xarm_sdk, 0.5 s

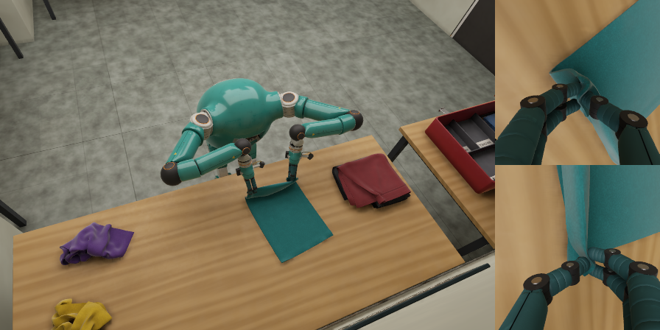R 438 -108 875, 36 8 -93, 93 -3 36, 0, tips 0 6 141, 12 19 145, -12 20 146. L 440 109 874, 36 -8 -93, 79 -51 35, 0, tips 0 12 145, 12 -3 147, -12 -3 147. Base. Camera 1044 -476 2130, -48 27 -83, 37 92 8
right.set_servo_cartesian([437.7, -107.9, 875.1, 159.0, -4.9, 89.9])
right.set_gripper_position(0)
right.move_thumb(0.0, 6.2, 141.5)
right.move_index(11.5, 19.5, 145.0)
right.move_middle(-11.5, 19.7, 146.1)
left.set_servo_cartesian([440.2, 108.9, 874.4, 159.2, -6.9, 59.8])
left.set_gripper_position(0)
left.move_thumb(0.0, 11.9, 145.5)
left.move_index(11.5, -2.8, 147.2)
left.move_middle(-11.5, -3.0, 146.5)
base.move(0.0, 0.0, 0.0)

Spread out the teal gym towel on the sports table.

right.set_servo_cartesian([400.0, -109.4, 836.5, 166.6, -3.1, 89.8])
right.move_thumb(0.0, 25.1, 128.0)
right.move_index(11.5, 1.6, 138.1)
right.move_middle(-11.5, 0.4, 138.3)
left.set_servo_cartesian([403.5, 108.3, 835.5, 166.5, -4.8, 58.7])
left.move_thumb(0.0, -2.1, 139.5)
left.move_index(11.5, 9.7, 140.9)
left.move_middle(-11.5, 7.2, 141.9)
